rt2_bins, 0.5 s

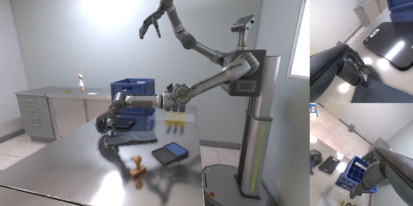R 695 140 613, 0 0 -100, 100 0 0, 114, tips 18 -13 147, 25 124 148, 5 125 149, -15 125 145, -33 123 122. L 873 497 20, 7 -2 -100, -96 29 -7, 35, tips 18 -29 148, 25 -82 149, 4 -82 149, -15 -83 145, -33 -85 130. Camera 386 1270 426, 23 -94 -25, -97 -24 -1

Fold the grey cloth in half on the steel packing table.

0 129 128 128 128 128 128 0 128 128 128 128 128 128 128 128 128 128 128 128 128 128 128 128 128 139 128 129 136 137 128 136 128 128 121 129 129 121 128 128 122 128 128 121 128
